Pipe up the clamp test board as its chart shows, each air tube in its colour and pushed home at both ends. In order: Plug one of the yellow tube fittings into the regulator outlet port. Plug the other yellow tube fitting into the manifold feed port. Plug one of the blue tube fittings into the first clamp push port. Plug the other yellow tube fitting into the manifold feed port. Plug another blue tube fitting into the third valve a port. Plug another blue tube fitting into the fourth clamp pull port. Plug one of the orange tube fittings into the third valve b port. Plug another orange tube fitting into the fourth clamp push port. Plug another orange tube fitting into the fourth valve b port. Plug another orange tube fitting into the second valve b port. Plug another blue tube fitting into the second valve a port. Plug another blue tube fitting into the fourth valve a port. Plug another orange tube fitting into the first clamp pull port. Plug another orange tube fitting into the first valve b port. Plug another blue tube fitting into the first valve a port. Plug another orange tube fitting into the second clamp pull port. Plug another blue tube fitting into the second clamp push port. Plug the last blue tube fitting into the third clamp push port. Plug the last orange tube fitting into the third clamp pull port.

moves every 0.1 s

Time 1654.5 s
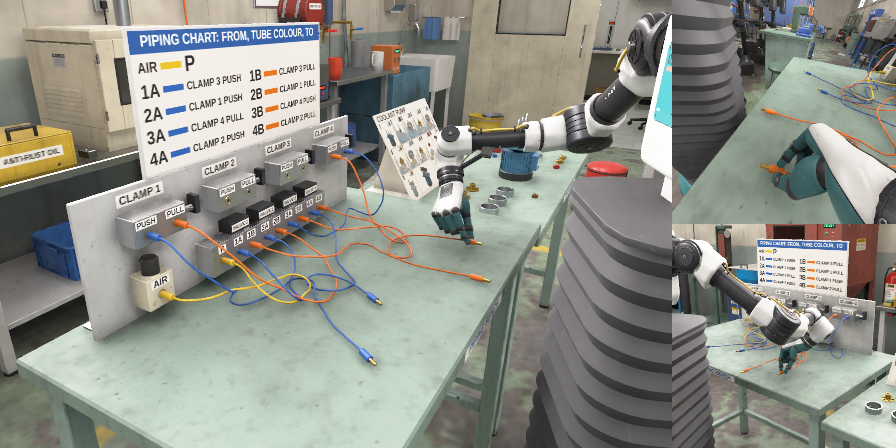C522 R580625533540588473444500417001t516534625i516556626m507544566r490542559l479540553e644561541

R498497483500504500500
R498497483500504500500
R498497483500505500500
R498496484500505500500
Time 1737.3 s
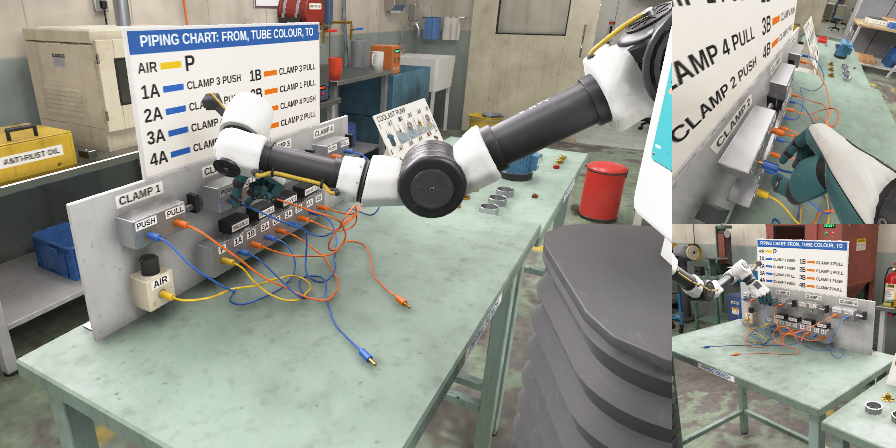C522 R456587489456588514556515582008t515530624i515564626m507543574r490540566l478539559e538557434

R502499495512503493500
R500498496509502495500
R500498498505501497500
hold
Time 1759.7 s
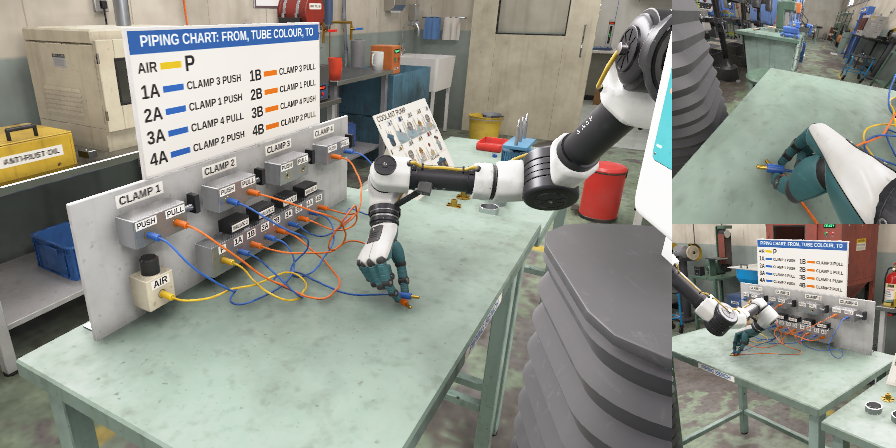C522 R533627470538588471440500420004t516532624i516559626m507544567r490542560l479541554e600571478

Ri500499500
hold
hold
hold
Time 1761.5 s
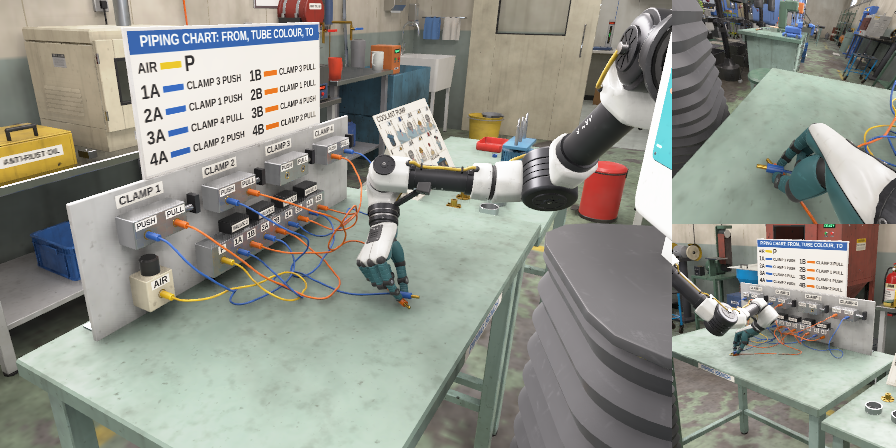C522 R533626470539588472441500420001t516534624i516556626m506544566r491541558l479540553e599571477

Rt502514496i503487495m500500497l500501498
R500497499i503486495m500501498r499501499
R500496499t502515495m500501498r499501499
R500494499i501486494l500501499
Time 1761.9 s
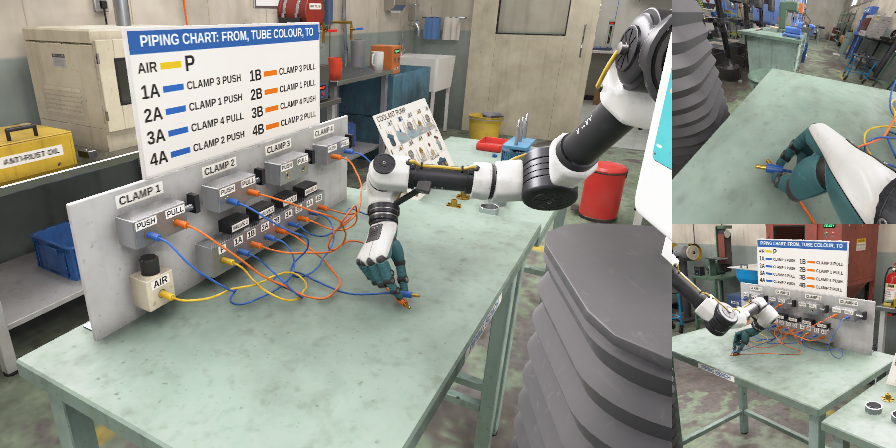C522 R533626470539588472441500420001t516534624i518556626m506545563r490542557l479541551e600571478

R500493500r500501499
R500491500
R499491498500501500500
R496493494500505500500
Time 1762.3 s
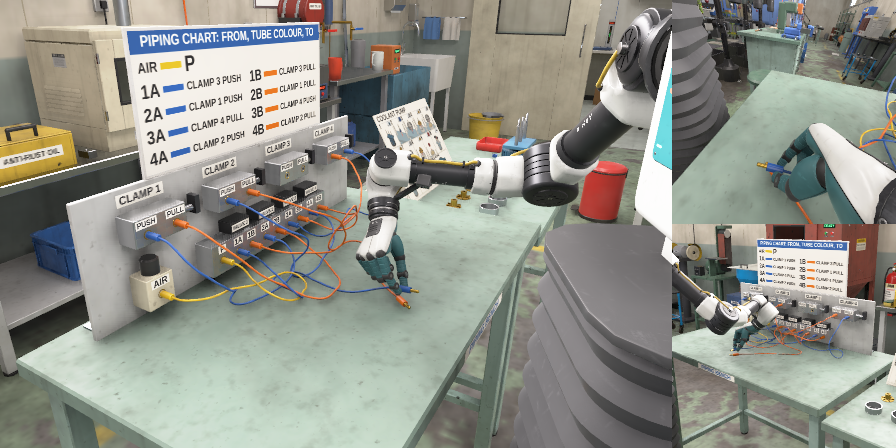C522 R532623470539588472440500420001t516534624i516556625m506545563r490542556l478542551e600570479

R493496491500510500500
R489496489500515500500
R487494488501518500500
R486493488501519500500
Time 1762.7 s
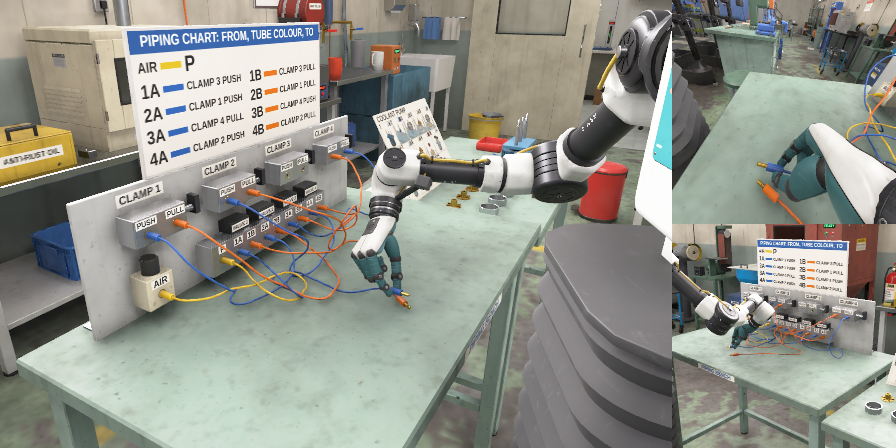C522 R527621465532588464424501435001t516534624i516556625m506545563r490542556l478542551e604569480

R487493489500519500500
R487492491500520500500
R487492493500520500500
R487492494500519501500
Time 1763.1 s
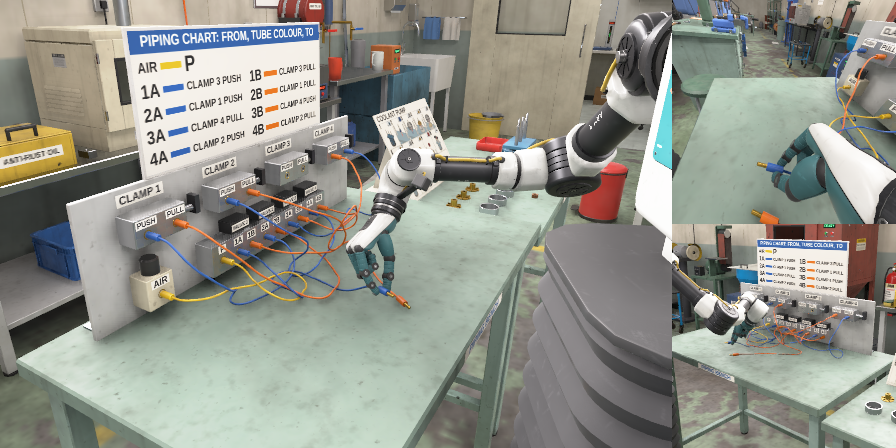C522 R521619462521588457409501459001t517534624i516556625m506545563r490542556l478542551e610567482

R488492495501519501500
R489491498501519500500
R489489499500520500500
R490489501500520500500
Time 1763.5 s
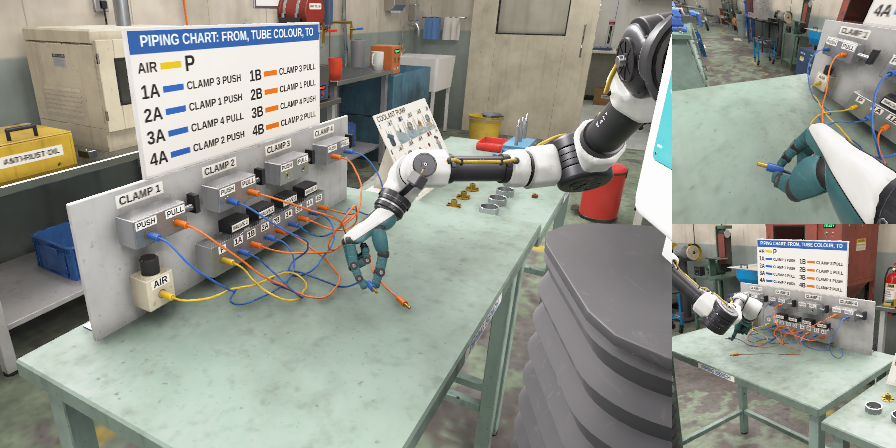C522 R516615461508588453401501485001t517534624i516556625m506545563r490542556l478542551e615564483

R491489503500519500500
R492489505500519500500
R494490506500519500500
R496490507500519500500
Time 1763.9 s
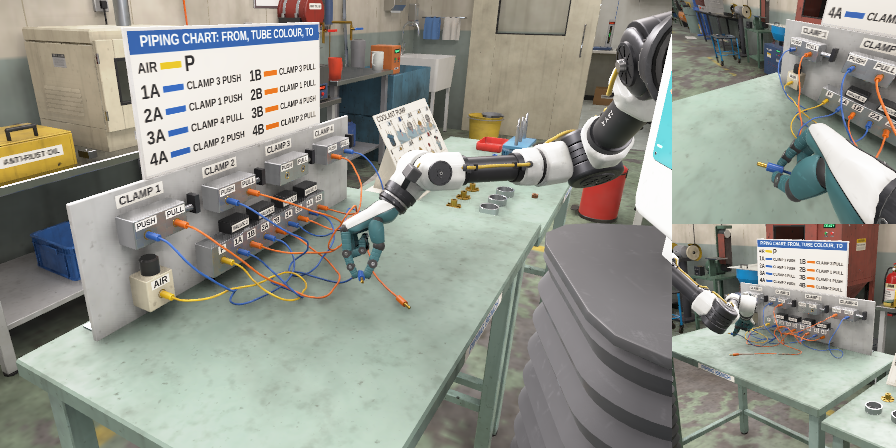C522 R513612464496588453401501512001t517534624i516556625m506545563r490542556l478542551e620562484

R497491509501520500500
R497492509501520500500
R497493509500520500500
R497494509500519500500
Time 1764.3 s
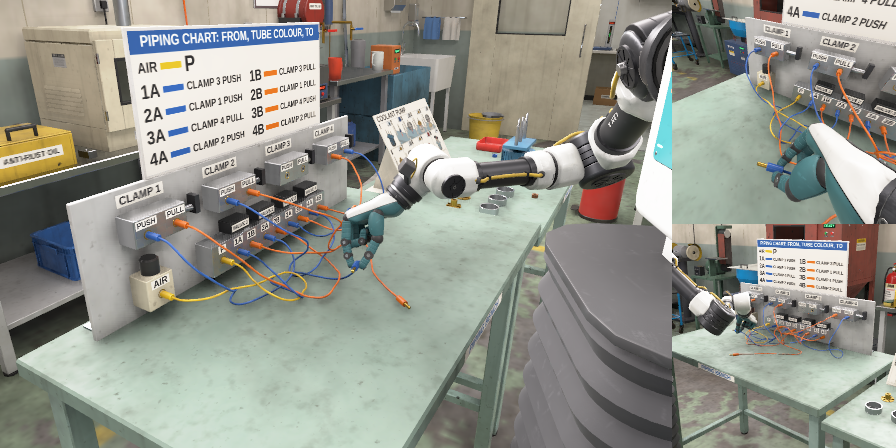C522 R512609469483588456408501539001t517534624i516556625m506545563r490542556l478542551e623563483

R498494509500517500500
R499496505500511500500
hold
hold
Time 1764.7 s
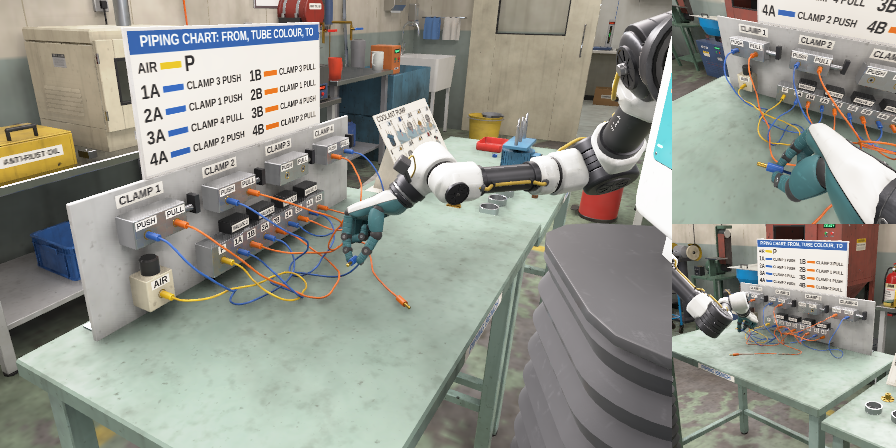C522 R511608471477588459414501551001t517534624i516556625m506545563r490542556l478542551e625565481

hold
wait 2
R499500499
hold
hold
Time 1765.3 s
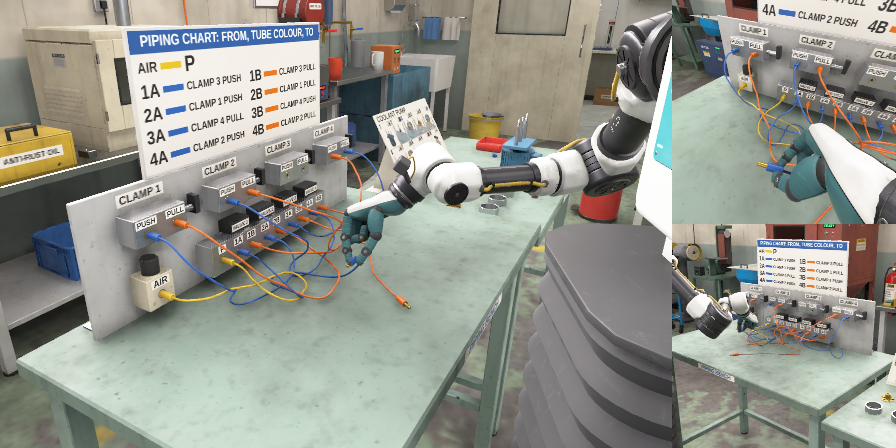C522 R511608471477588459414501551001t517534624i516556625m506545563r490542556l478542551e625565481

hold
R499496503501507500500
R499494507501515500500
R499494509500519500500
